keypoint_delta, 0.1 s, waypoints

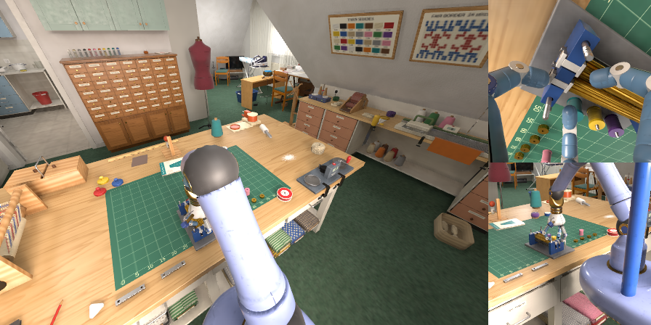R -173 672 460, 0 100 0, -58 0 82, 47, tips 0 -31 133, 27 16 132, -27 16 133. Camera 749, 0 60 80, 100 0 0

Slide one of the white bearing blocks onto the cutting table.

R499482500501500500501500500t500500500i501501501m500500500
